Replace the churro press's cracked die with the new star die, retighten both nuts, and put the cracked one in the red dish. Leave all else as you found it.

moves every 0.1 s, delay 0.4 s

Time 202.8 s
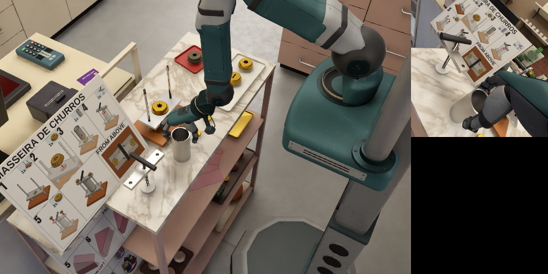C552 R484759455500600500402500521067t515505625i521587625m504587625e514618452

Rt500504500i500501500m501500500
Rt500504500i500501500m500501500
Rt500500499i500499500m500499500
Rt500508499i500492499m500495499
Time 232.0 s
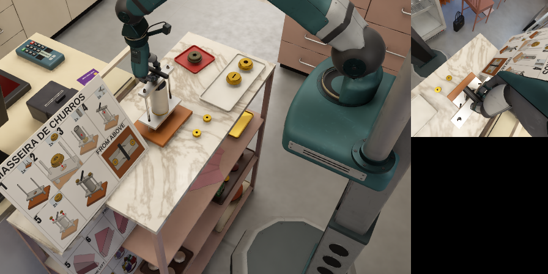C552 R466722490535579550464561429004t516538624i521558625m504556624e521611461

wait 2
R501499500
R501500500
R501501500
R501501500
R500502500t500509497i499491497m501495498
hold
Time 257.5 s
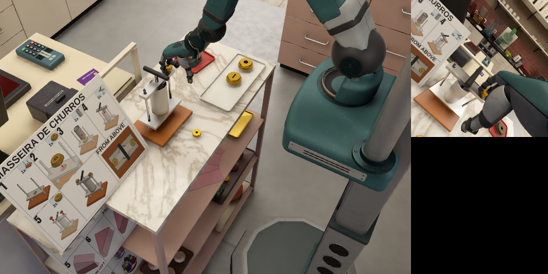C552 R480729494500600500413500550053t515500625i518593626m507543574e537595465

R506500507500502500500i500494502
R508500504500502500500i501493502
R510500502i501494501
R511500499500501500500i501493501
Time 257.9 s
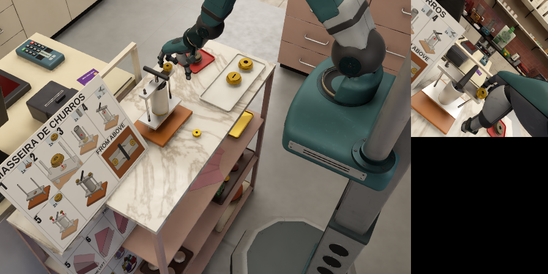C552 R479729498499600500415499552056t515500625i515600624m507543574e538596467

R511500497i500492501
R510500494i501491501
R508501491i502490501
R505500490
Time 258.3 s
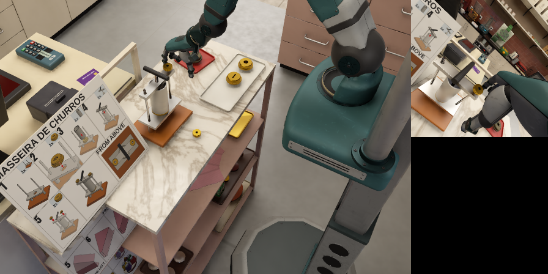C552 R482729500499600500416499554055t515500625i515598625m507543574e539596468

R503500489500498499500i503494501
hold
R499500495i502500501
Ri502502501
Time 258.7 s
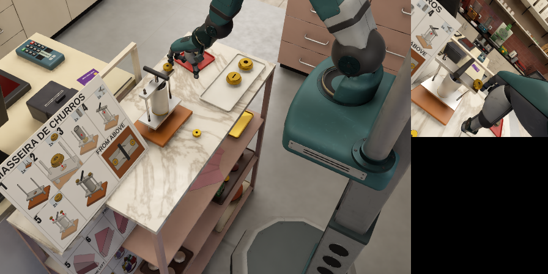C552 R486729499499600500417499555053t515500625i513593625m507543574e540595468

Ri502504500
Ri502504500
R498500496500499500500i501505499
R496500494500498500500i501506499
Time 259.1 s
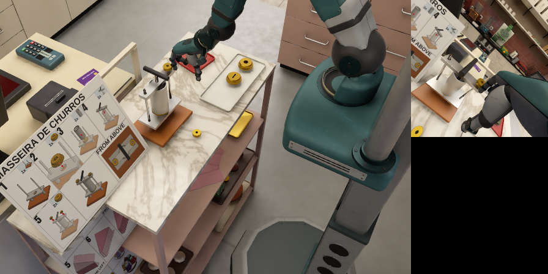C552 R487729496500600500416500554050t515500625i515587626m507543574e540594467

R494500492500497500500i501507499
R492500492i501508499
R490500494500497500500i501509499
R488500496
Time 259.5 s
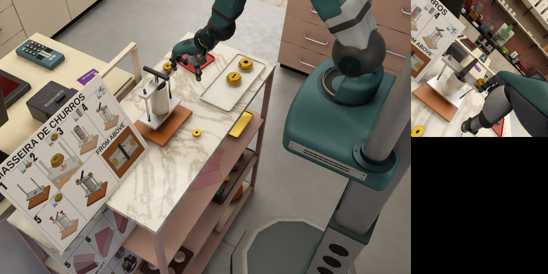C552 R487729496500600500416500554050t515500625i516588626m507543574e540594467

R487500499i500510499
R486500502500499501500i499511498
R488500505i498512498
R491499509i498511498
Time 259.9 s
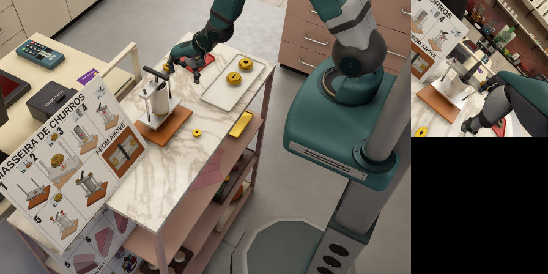C552 R485729493500600500414500552051t515500625i516589626m507543574e539594465

R494499511500501500500i497508498
R496499511i497505498
R498500510500502500500i497500499
R501500509500502500500i499495501
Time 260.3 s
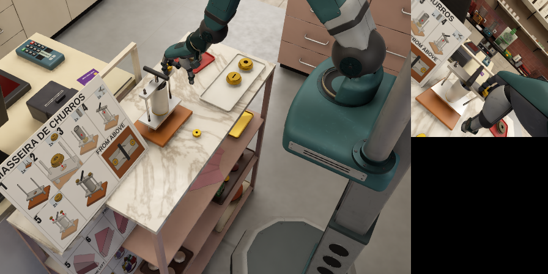C552 R481729493500600500413500550053t515500625i517594626m507543574e538595465

R502500506i501493502
Ri501493502
Ri501493501
Ri500493501
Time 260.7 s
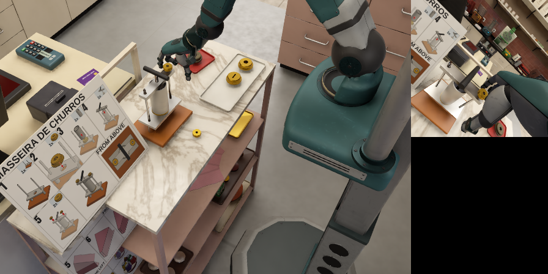C552 R479729497500600500414500551057t515500625i514601624m507543574e537596466

Ri500492501
R504500501500501500500
R507500504500502500500i500492501
R511500504500502500500i500491501
R513501502500502500500i500490501
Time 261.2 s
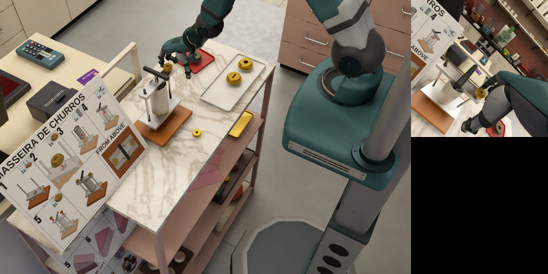C552 R479729498500600500415500552055t515500625i515597625m507543574e538596467

R514501498
R513500494i501490501
R511500491i502490502
R507500489500499500500
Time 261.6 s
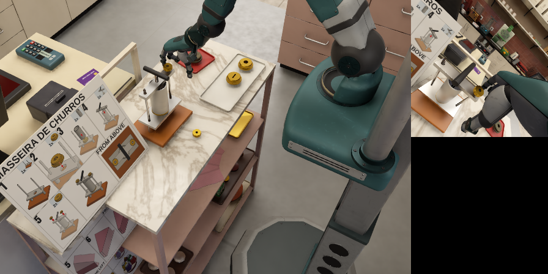C552 R481729500499600500416499554054t515500625i515596625m507543574e538596468

R502501488500498500500i503496501
R499501488500497500500i502501500
R496500490500497500500i500506499
R493500492500497500500i500508499
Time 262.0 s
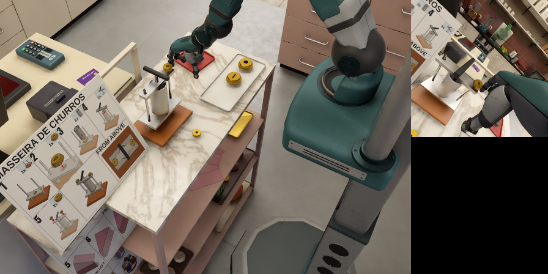C552 R486729499499600500417499555051t515500625i513590625m507543574e540595468

R490500494i500509499
R488500497500498500500i500510499
R487500501i500511499
R487500505i499512498
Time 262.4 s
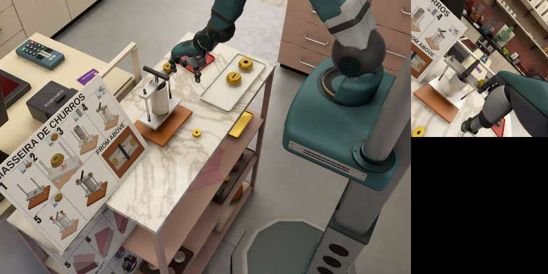C552 R486729494499600500415499553049t515500625i516586626m507543574e539594466

R489500509i498514498
R492500513500501500500i497513497
R497500514500502500500
R500499513500503500500
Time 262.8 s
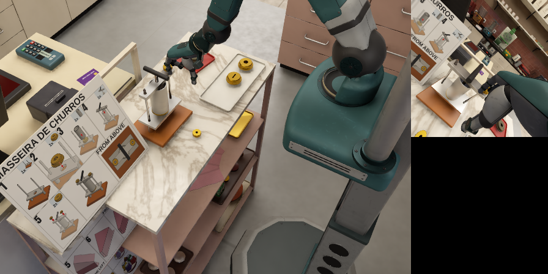C552 R483729492499600500413499550049t515500625i517586626m507543574e538595465

R504500510500503500500i499499500
R506500508500503500500i500494501
R509500506i501493502
R511500503500502500500i501492502
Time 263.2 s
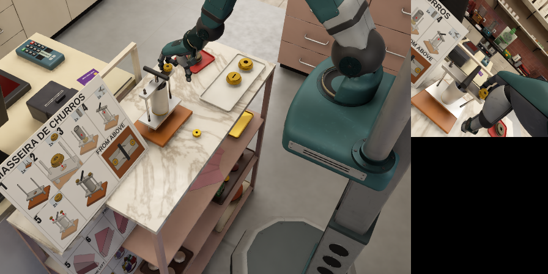C552 R479729496500600500414499551056t515500625i515601624m507543574e537596466

R512500499i501493502
R512500495i501492501
R510500492i501491501
R508500489500499500500i502490501
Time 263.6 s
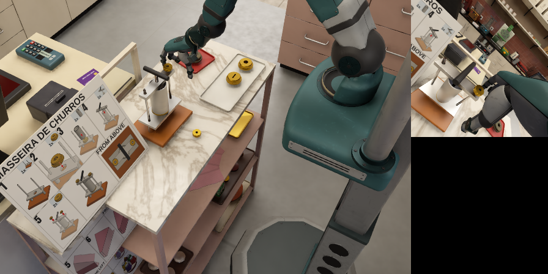C552 R481729500500600500416500554055t515500625i514598624m507543574e538596468

R503500487500498500500
R499501486500497500500
R495501487500497499500i503499501
R492501489500496499500i502502501
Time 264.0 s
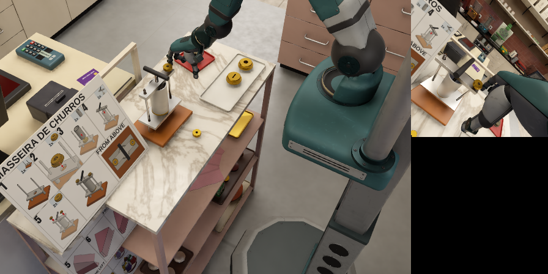C552 R486729499499600500417499555054t515500625i513595625m507543574e540595468

R489500493500497500500i502504501
R487501496500498500500i501505500
R486501500i501507499
R487500504500499500500i500509499
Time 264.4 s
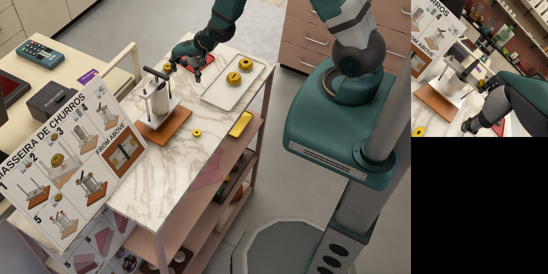C552 R486729494499600500415499553049t515500625i515587626m507543574e539594466

R488500508i500513498
R489501511500501500500i499517498
R492501514i498522497
R497501516500503501500i496520496
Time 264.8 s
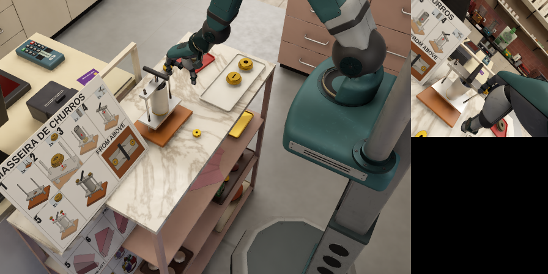C552 R483729493500600500414500551048t515500625i516584627m507543574e538595465

R505500515500503501500i496511497
R509499510500503500500i498500500
R509499505500502500500i500493502
R509500502500502500500i500491502
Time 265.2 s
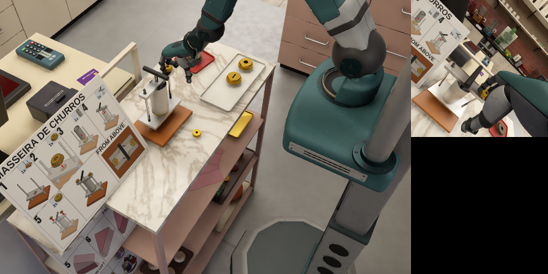C552 R479730495500600500414500551053t515500625i519593626m507543574e537596466

R510500500i500492502
R512500496i500491502
R511500492i501491502
R508501489500499500500i502490502
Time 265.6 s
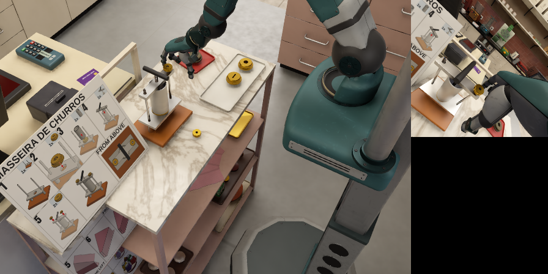C552 R481729499500600500416500554056t515500625i515601624m507543574e538596468

R503501487500498500500i503490501
R499501486500497499500
R495500487500496499500i503497500
R492501489i503502500
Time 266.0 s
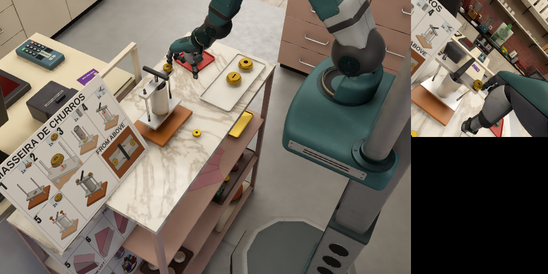C552 R485729499499600500417499555055t515500625i513598625m507543574e539595468

R489501492500497500500i503504500
R487500496i502506500
R488500500500498500500i500507500
R489500505i499508499
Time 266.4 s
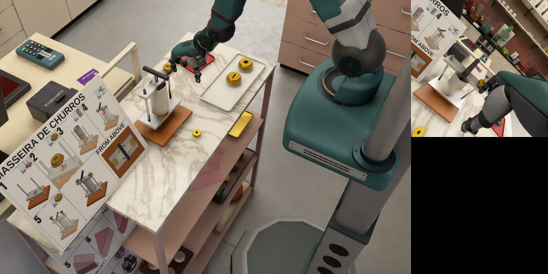C552 R486730495500600500415500553049t515500625i515586626m507543574e539594466

R489500508500500500500i499513499
R489501511500501500500i499517498
R492501513500502500500i498522498
R496501516500503501500i498526497
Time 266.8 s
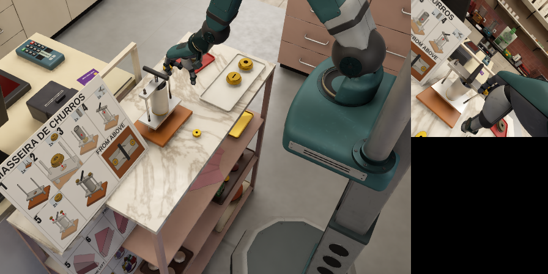C552 R483730493500600500414500550048t515500625i517584626m507543574e538595465

R501501515i495519496
Ri496505498
Ri499493501
R499500499i500490502
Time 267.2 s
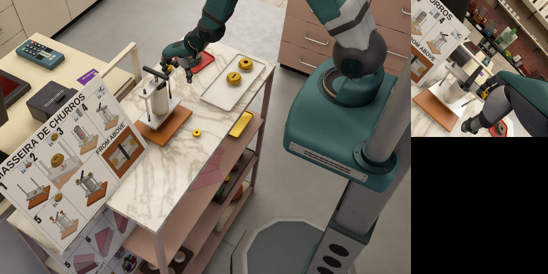C552 R479729494500600500414500550050t515500625i519587627m507543574e537596466

R499500500i501491502
R502500502i501493502
R506500504500501500500i501493501
R509500504500502500500i500493501
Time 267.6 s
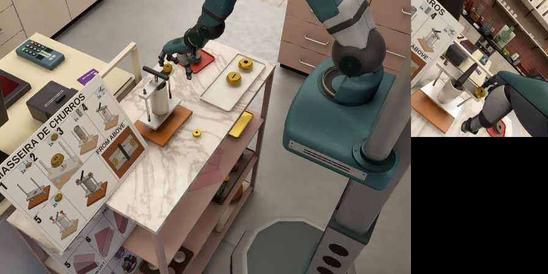C552 R480730498499600500415499552057t515500625i514602623m507543574e537597467

R510500503i500492501
R511500500499501499500i500491501
R512500498499501499500
R511500495i500490502
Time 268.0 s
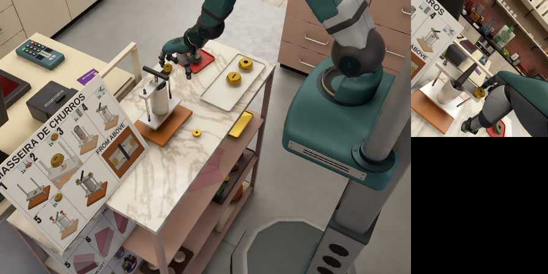C552 R480730499499600501415499553055t515500625i515598625m507543574e537597468

R509500492i501490502
R507501490500499500500i502491502
R504501489500498500500i503494501
R501500489i503498500
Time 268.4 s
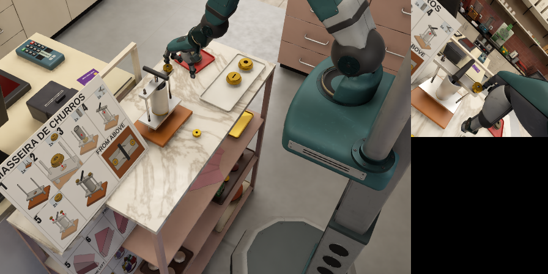C552 R483730500500600500416500555054t515500625i514596625m507543574e539596468

R498500489500497500500i503500500
R495500490500497500500i502503500
R494501491500497500500i501505500
R492501494500498500500i500506499
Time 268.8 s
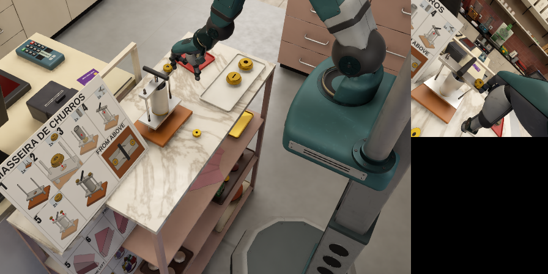C552 R487730497499600500416499555050t515500625i514588626m507543574e540595467

R490500496500498500500i500507499
R489500499i500508499
R489500503500499500500i500510499
R489500505i499512498
